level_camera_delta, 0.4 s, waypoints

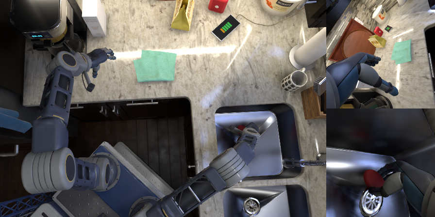R 414 1356 143, -13 98 -12, 72 17 67, 41, tips 13 11 104, 18 64 105, 4 65 105, -11 61 102. L -222 951 343, 0 100 0, -67 0 -75, 81, tips 13 10 103, 18 -89 104, 3 -89 105, -11 -90 102. Camera 2110, 0 98 19, 100 0 0

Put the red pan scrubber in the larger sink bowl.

R500518500500500500485t500520496i499490498m499493499r500498500 L500500500
